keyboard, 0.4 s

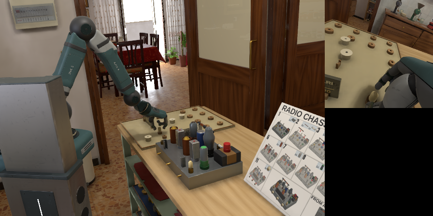R -60 558 1368, -3 94 33, 100 -1 10, 17, tips 15 24 124, 15 69 126, 7 44 74. Base. Camera 1422, -3 32 95, 100 8 0

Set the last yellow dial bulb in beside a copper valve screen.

> f3 s1 x1
